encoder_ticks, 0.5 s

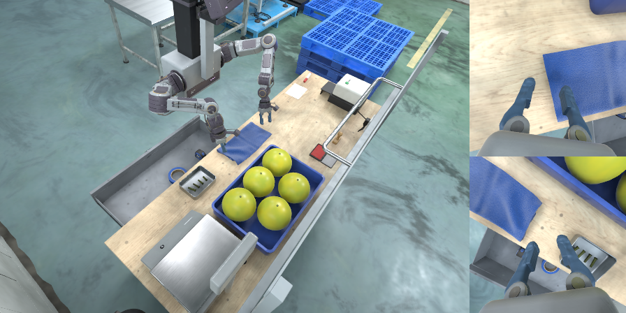R joints 128 46 57 107 64 -19 -77, 419 -227 1073, 19 16 -97, 73 -69 3, 29. L joints 118 34 44 114 38 8 -40, 425 162 971, 37 -18 -91, -41 -91 1, 39. Torso joints 549. Base. Camera 927 -895 2069, -34 52 -79, 78 62 7
3508,2575,2693,3260,2778,1835,1176,29,3394,2439,2544,3344,2481,2140,1590,39,549,0,0,2048

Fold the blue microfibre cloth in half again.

3421,2425,2641,3134,2718,1803,968,29,3395,2323,2487,3158,2459,1886,1227,36,549,0,0,2048
